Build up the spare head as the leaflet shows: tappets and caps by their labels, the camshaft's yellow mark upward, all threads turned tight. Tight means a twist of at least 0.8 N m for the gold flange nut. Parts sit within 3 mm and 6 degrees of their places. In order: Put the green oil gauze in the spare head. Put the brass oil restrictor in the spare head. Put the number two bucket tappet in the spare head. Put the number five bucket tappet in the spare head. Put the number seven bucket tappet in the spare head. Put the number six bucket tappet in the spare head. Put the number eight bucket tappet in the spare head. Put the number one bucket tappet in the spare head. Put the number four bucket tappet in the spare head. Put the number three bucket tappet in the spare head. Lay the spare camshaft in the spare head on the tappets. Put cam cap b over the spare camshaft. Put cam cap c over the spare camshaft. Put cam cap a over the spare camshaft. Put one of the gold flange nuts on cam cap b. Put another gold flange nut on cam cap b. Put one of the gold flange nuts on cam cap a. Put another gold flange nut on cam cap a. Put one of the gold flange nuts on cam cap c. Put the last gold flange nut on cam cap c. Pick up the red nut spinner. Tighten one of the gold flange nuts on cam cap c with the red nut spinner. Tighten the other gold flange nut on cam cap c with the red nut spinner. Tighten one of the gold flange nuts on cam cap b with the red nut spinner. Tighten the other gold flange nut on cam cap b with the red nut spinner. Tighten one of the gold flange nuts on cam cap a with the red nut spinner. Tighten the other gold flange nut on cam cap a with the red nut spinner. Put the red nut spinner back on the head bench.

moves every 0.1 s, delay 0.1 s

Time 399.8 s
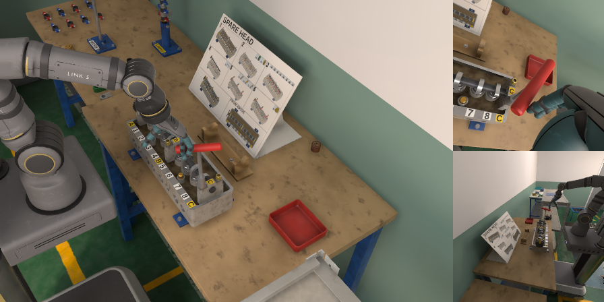C545 R465695452466594500594534500081t512491604i517584606m504588605e379630446

R503500517500493500500i501504498
R507500531500486500500i501505498
R521500537500480500500i501506498
R536501529500478500500
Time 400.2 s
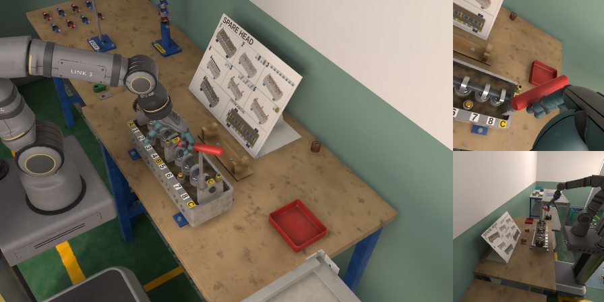C545 R467695459466594496593534511081t512491604i518585606m504588605e382630446

R549501508500477500500i501506498
R552501486500477500500i500502499m500501500
R542501462500477500500
R524501447501477499500i499499500
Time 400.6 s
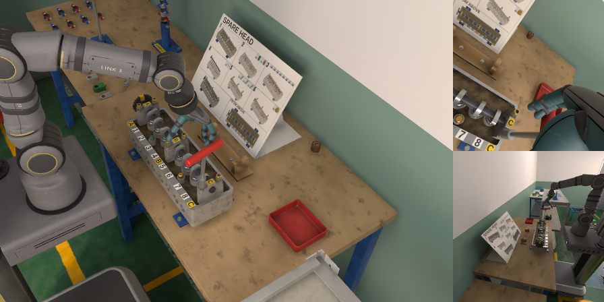C545 R480695459467594489589535531081t512491604i518587605m504587605e394628449

R499501444501477499500
R477500451500476499500
R461500471500476499500
R455500493499476500500
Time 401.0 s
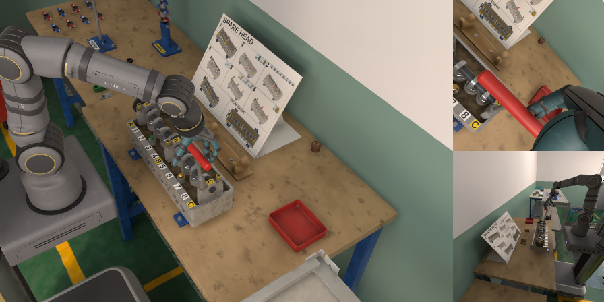C545 R480696443472594482578534552081t512491604i517585606m503588605e399629449

R464500518500477500500i501503499
R479500536499477501500i501504499
R505500544500477501500
R528500540500477501500i501505498
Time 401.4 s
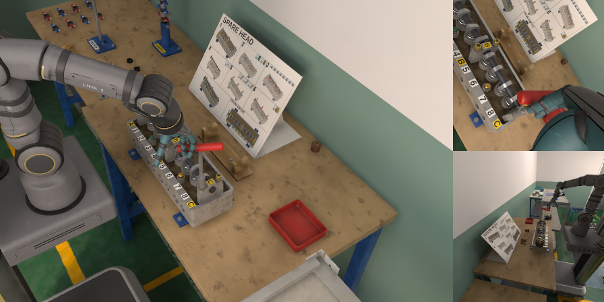C545 R470696449478594474561534572081t512491604i518587605m503587605e390629447

R547500524500477500500i500502499
R557501503500477500500i500499500
R553501478500477500500
R540502459500477500500m500501500
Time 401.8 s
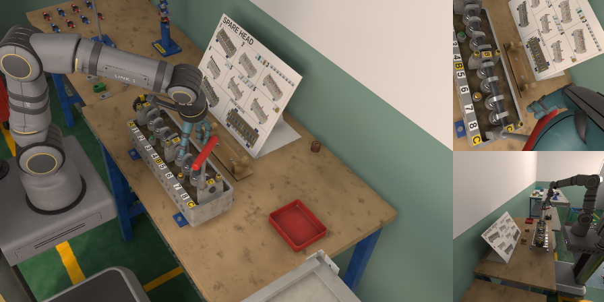C545 R483696454484594469543534583081t512491604i518585606m504587605e403629451

R516501449500477499500i500503499
R493501450500476499500
R472500465500476499500i500504499
R460500485500476500500
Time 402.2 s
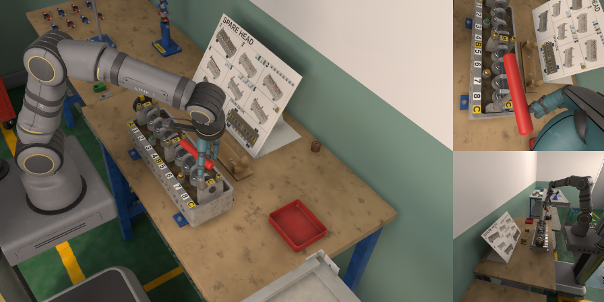C545 R487696438494594467518534592081t512491604i518585605m504588605e414632451

R461500511500477500500i500503499
R471500533500477500500
R494500546500477501500
R517500550500477501500
